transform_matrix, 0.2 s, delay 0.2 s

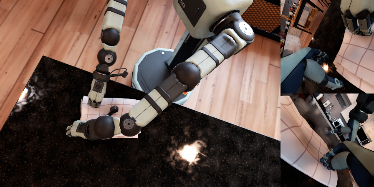R 624 189 940, 29 22 -93, 59 73 35, 0, tips 11 46 99, 17 38 104, 3 38 105, -11 38 102. L 705 274 969, 2 18 -98, -74 67 11, 70, tips 12 2 105, 17 -80 106, 4 -80 105, -11 -81 102. Camera 664 410 1765, -25 -22 -94, -89 44 13
right matrix: -0.757 0.586 0.290 0.624 0.648 0.729 0.220 0.189 -0.082 0.354 -0.932 0.940; gripper: 0.000; thumb: 0.011 0.046 0.099; index: 0.017 0.038 0.104; middle: 0.003 0.038 0.105; ring: -0.011 0.038 0.102
left matrix: -0.677 -0.736 0.023 0.705 -0.721 0.668 0.183 0.274 -0.150 0.108 -0.983 0.969; gripper: 0.070; thumb: 0.012 0.002 0.105; index: 0.017 -0.080 0.106; middle: 0.004 -0.080 0.105; ring: -0.011 -0.081 0.102

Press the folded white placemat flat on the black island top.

right matrix: -0.758 0.588 0.283 0.624 0.647 0.730 0.218 0.189 -0.078 0.349 -0.934 0.934; gripper: 0.001; thumb: 0.017 0.066 0.085; index: 0.016 0.023 0.095; middle: 0.005 0.027 0.098
left matrix: -0.581 -0.813 0.044 0.700 -0.799 0.580 0.155 0.276 -0.152 0.055 -0.987 0.957; gripper: 0.060; thumb: 0.012 -0.003 0.105; index: 0.017 -0.077 0.105; middle: 0.004 -0.075 0.105; ring: -0.011 -0.077 0.102
